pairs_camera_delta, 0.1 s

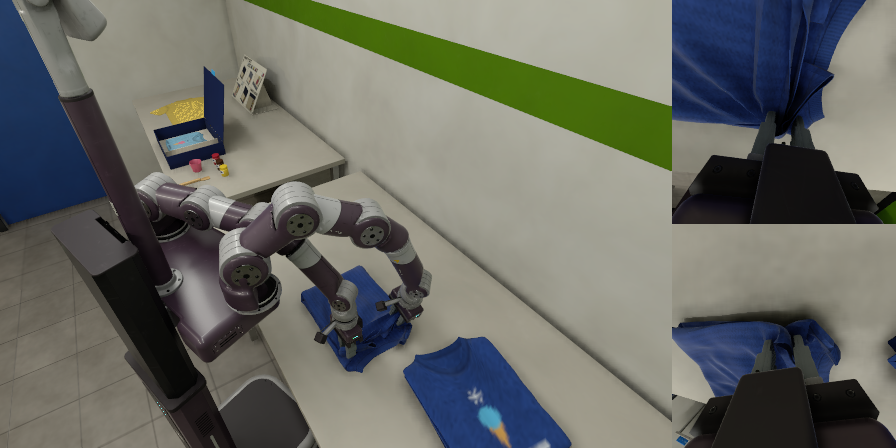R 191 283 1212, -11 58 81, 50 74 -46, 28. L 34 362 1141, 7 80 60, 51 49 -71, 25. Base. Camera 1034, -5 -78 -63

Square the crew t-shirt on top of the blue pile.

R: position x=+1 y=+2 z=-2 rotation rx=-0.8 ry=+0.4 rz=-0.4 | L: position x=+2 y=+2 z=-2 rotation rx=-0.6 ry=+0.3 rz=-0.3 | base forward=+0 left=+0 turn_left=+0.0
